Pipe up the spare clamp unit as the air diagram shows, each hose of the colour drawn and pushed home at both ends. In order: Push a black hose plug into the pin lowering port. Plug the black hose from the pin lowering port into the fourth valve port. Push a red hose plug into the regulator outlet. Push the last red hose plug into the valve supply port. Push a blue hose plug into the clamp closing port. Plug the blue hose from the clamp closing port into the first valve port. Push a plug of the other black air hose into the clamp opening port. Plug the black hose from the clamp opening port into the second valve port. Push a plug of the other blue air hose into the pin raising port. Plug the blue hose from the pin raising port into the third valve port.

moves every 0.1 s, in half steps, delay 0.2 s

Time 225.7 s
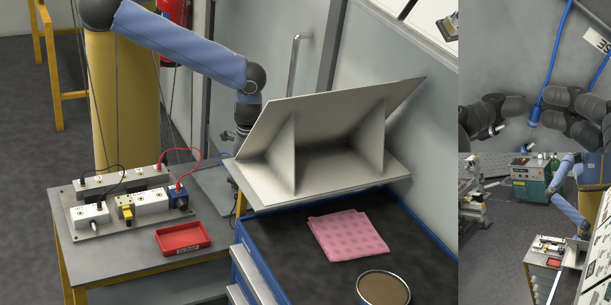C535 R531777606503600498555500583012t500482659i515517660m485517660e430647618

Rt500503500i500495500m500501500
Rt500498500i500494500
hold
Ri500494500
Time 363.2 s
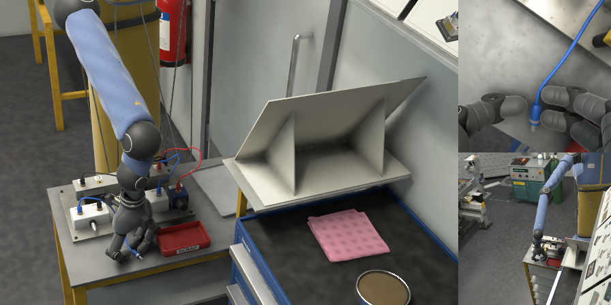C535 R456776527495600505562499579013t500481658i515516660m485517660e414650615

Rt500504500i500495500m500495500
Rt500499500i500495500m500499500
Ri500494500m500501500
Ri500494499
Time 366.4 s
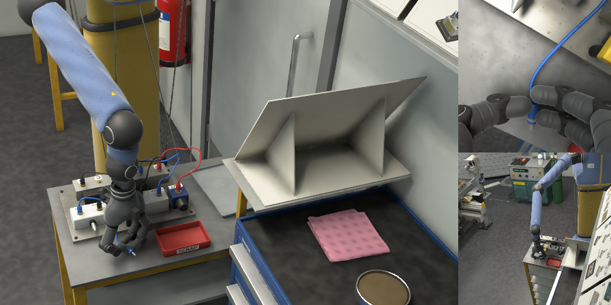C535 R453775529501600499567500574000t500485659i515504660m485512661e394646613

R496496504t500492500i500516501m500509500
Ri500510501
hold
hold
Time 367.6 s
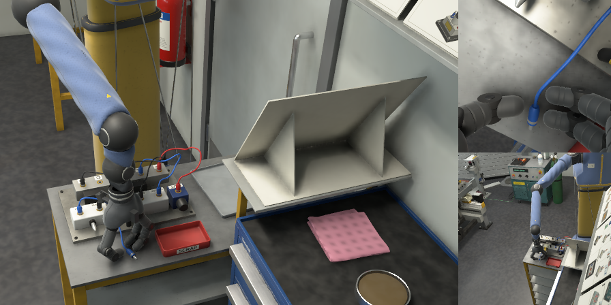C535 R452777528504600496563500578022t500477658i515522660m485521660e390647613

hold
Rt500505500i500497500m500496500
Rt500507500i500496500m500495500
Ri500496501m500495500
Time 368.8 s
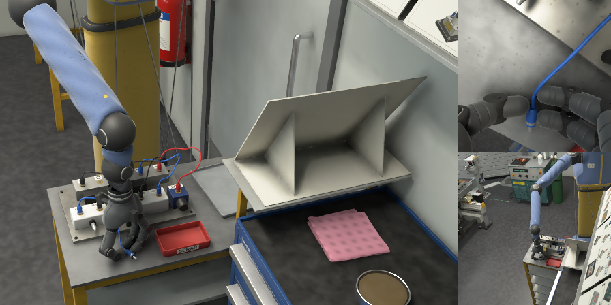C535 R453778528505600495562501578007t500482659i515511660m485514661e388648613

Ri500495501
Ri500495501
Rt500505498i500498499m500496498
Rt500510495i500496496m500492496
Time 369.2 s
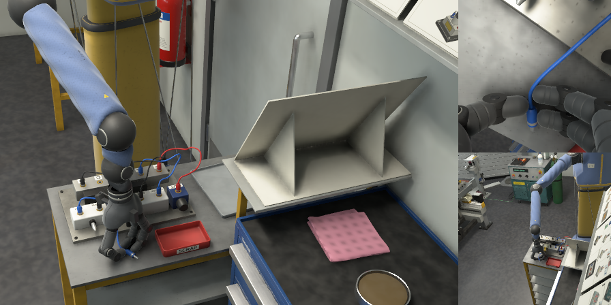C535 R453777528505600495562501578005t500482659i515506660m485514661e388648613

Rt500514492i500493494m500489494
Rt500512494i500493496m500490496
Rt500507497i500496498m500493497
Rt500504498i500498499m500495498
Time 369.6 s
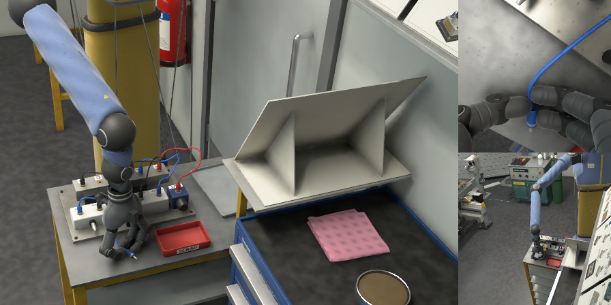C535 R453778528505600495562501578001t500485658i515504658m485512660e388648613

Rt500505498i500498499m500494498
hold
hold
hold
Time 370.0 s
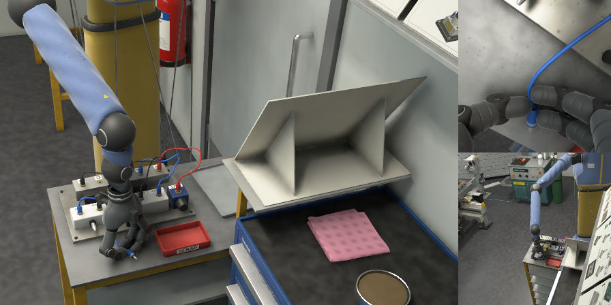C535 R453778528505600495562501578000t500485658i515504659m485513660e387648613

hold
R500494502
R500482504
R500468504
R498458504e502480496
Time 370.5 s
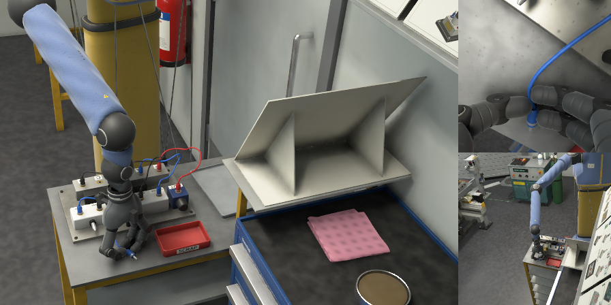C535 R453777528505600495562501579001t500485658i515504659m485513661e387647613

R498456504
R500470504
hold
R500498504
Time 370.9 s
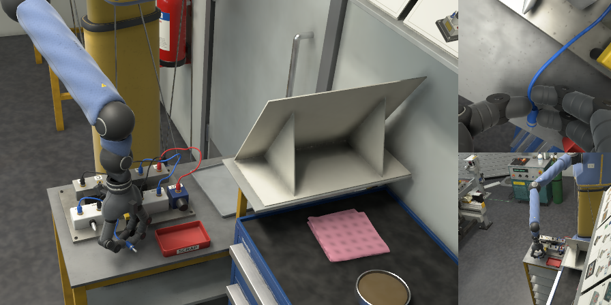C535 R453770528505600494562501578001t500486658i515504659m485513661e384643612

hold
R498494504t500506497i500496498m500493497
R498480506t500507496i500495497m500492496
R498462508
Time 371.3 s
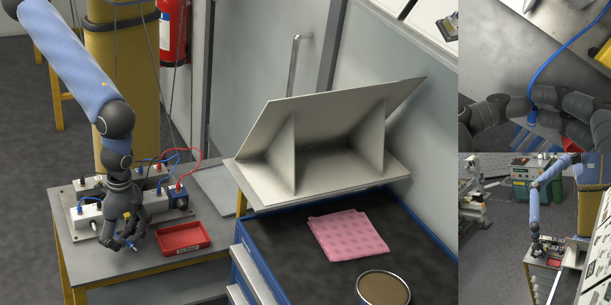C535 R453769528505600495562501578001t500486658i515504659m485513661e384642612

R498434510498500498500t500508496m500491496
R497408512494500498500
R495388514484500497500i500494497
R495382516474502493500t500510494i500493496m500489494e406448508
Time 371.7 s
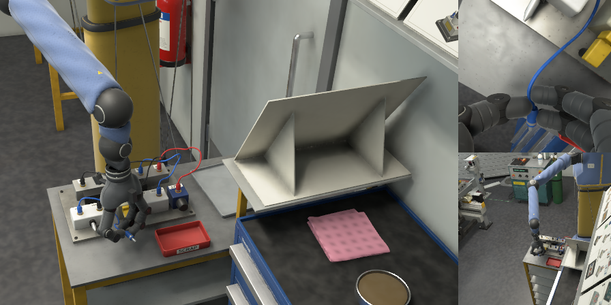C535 R452760529506600493562502578000t500486658i515504659m485513661e380638612

R493382520466508489500t500509495m500490495
R493386524459518484500t500511494i500493496m500489494
R489406530461532478500t500512493i500491495m500488493
R487430535469546471500t500514492i500491494m500486493
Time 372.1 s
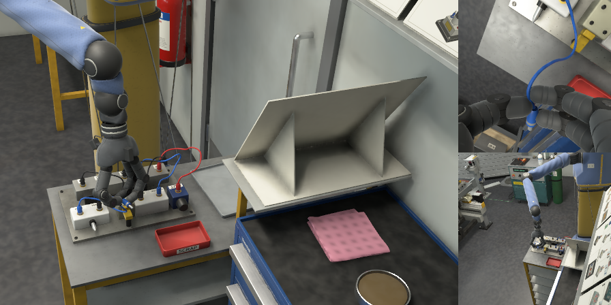C535 R451736532510595472566515574000t500486658i515503659m485512661e358627614

R489458534478556465500t500515491i500489494m500485492
R488478537488562458500t500516490i500489493m500484491e445512526
R488492537494562456500e451512522
R486496537494562454500
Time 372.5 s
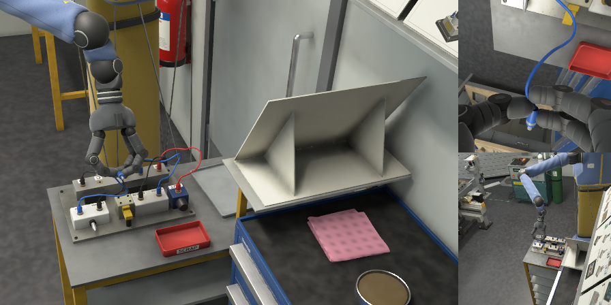C535 R448723538515584448590511543000t500487658i515502658m485513661e338626621

R486498537496560452500
R486498537496558452500
R485500535496556450500
R488500537496554448500
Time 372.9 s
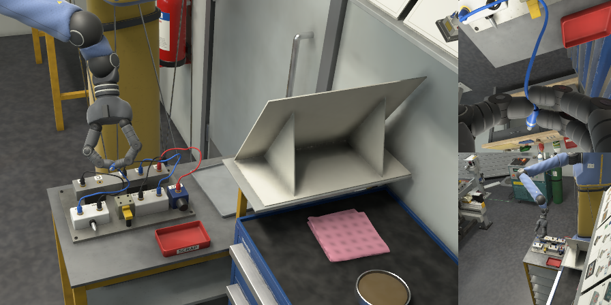C535 R445723545517577438598479500000t500488658i515501658m485513661e328629626

R486498537498552446500e459510526
R486500537498550444500
R484500537498550444500
R486500537497548442500
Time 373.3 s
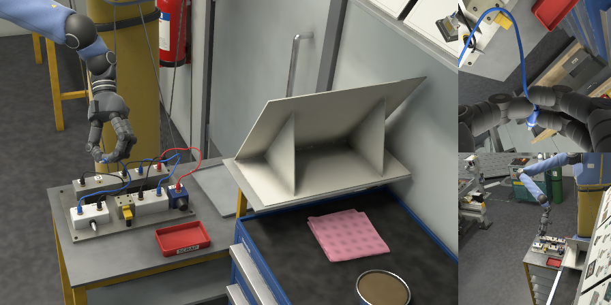C535 R443723551518570430580448469000t500488657i515501658m485513661e320632631

R487498535497546440500
R485500535497546438500
R486498537497542438500
R486498537497540436500
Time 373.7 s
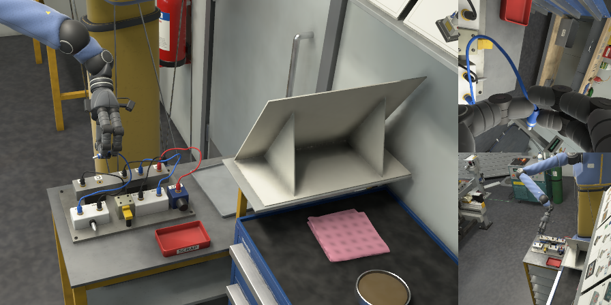C535 R439723558519559422529420447000t500488657i515501658m485513661e313635636

R487500535497536438500e475510521
R487500533497534440500e483508515
R487498531497532440500
R487500531497528440500
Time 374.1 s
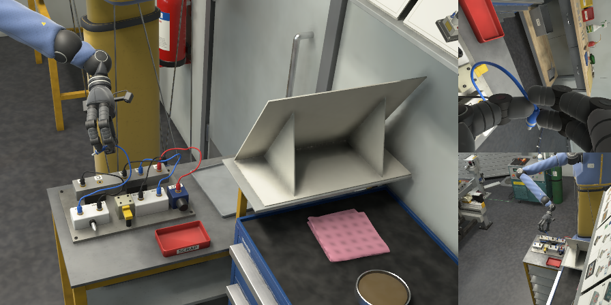C535 R436724565520550416476419447000t500488657i515501658m485513661e307637641

R487500531497528440500
R487500531499528436500
R485502535499528432500
R482500541499528432500
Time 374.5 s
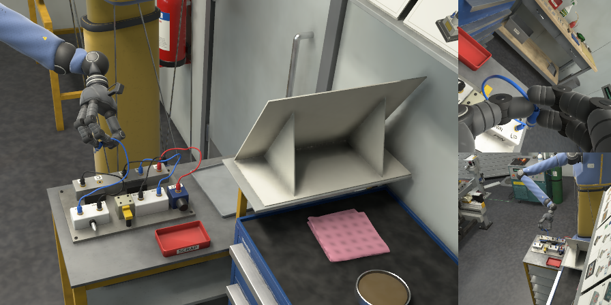C535 R434724571521541411433440456000t500488657i515501658m485513661e306642642

R480504549501526434500e522550499
R475516561500522444500e524554499
R475530565498516458500
R478544553497510478500
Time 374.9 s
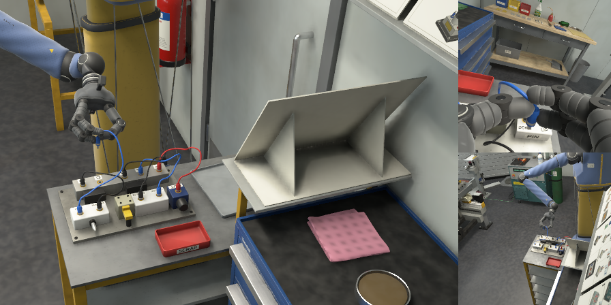C535 R429725580522533408406482471000t500488657i515500658m485513661e309650643

R488548539
R491552530496502498500
R495560522498502498500t500514492i500492495m500484492e511546512
R498578506t500511494i500494496m500486493
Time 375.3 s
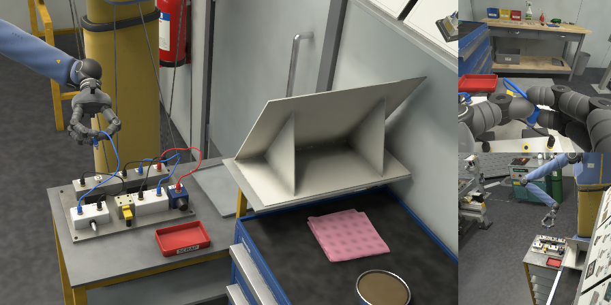C535 R425735590522529407403496476000t500488657i515500658m485513661e312661644

R506580490t500509495i500495497m500487494
R509562474t500511494i500494496m500486493e505530514
R509538470t500513492i500493495m500484491e491522520
R505516474t500515491i500491494m500483491e487508515
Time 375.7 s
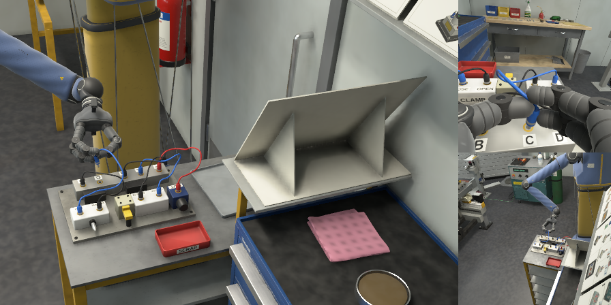C535 R425750589522528407403497477000t500488657i515500658m485513661e316671646

R505502484e488496507
Rm500482490
Rm500483490
Rt500511494i500494496m500486493
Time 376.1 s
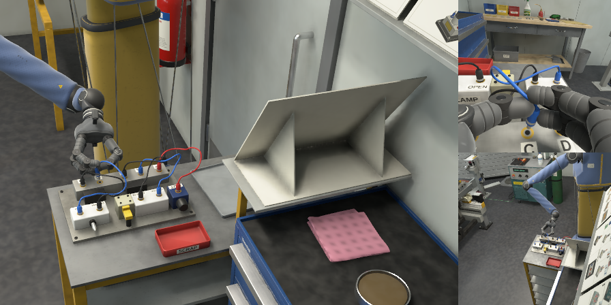C535 R426755583521528406403497477000t500488657i515500658m485513661e315675649

Rt500508496i500496498m500489495
R502496504500498504500t500506497i500497499m500490495
R504498504500496508500
R506498506501494512500i500497498
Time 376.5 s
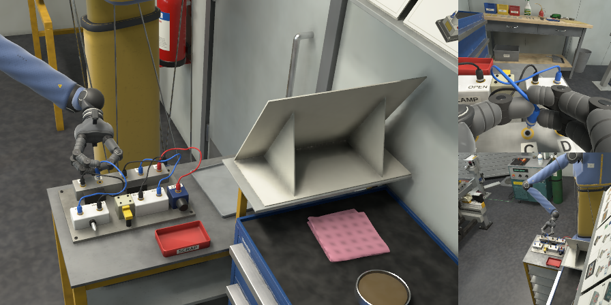C535 R426755583521529407403496477000t500488658i515500659m485513662e315674649

R506498506503494514500
R506500506503494516500
R506500506503494514500
R506500504503494512500
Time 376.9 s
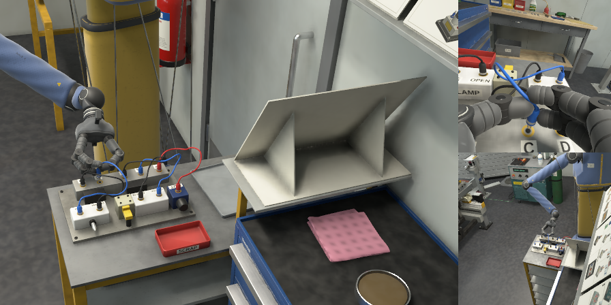C535 R427755583522532408404489473000t500488658i515500659m485513662e314673648

R504504502
R502508500
R500508502
R500506502
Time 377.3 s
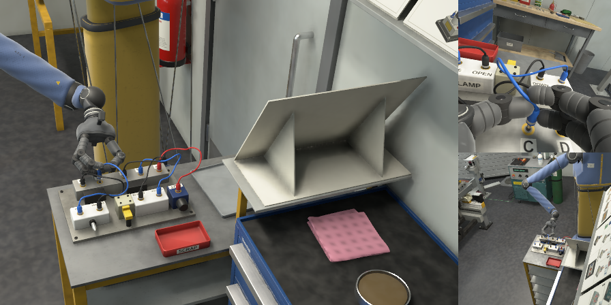C535 R428756583522535409406482470000t500488658i515501659m485513662e314671648

R502504504
R502502504t500508496i500496497m500489495
Rt500510495i500494496m500487494
R500500502t500511494i500493495m500486493
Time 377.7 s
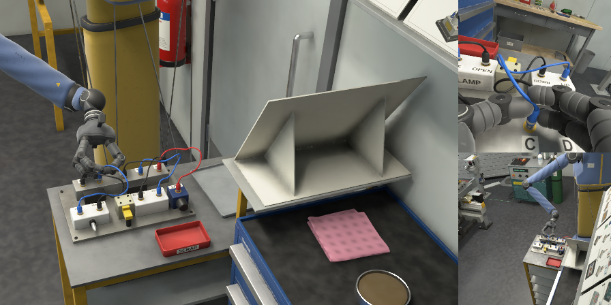C535 R428758583523535409406482470000t500488658i515501659m485513662e314672648

Rt500513492i500492494m500484491
Rt500514491i500491493
Rt500515490i500490493m500482490
hold
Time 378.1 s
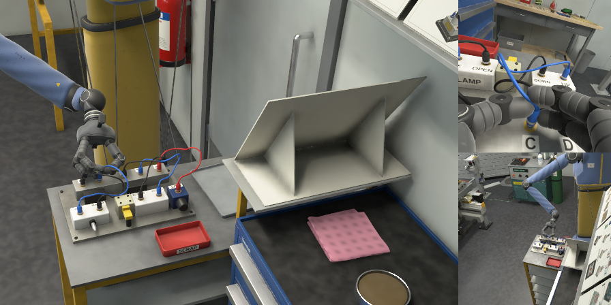C535 R428759583523535409406482470000t500488657i515501659m485513662e314672648

Rt500515491
hold
R500500504
R500508504
R500518504
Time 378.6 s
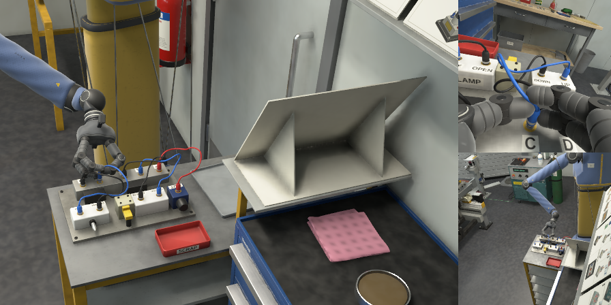C535 R428759583523535409406482470000t500489657i515500658m485513661e314672648

R500520504
R498518504
R500514502
R500510500
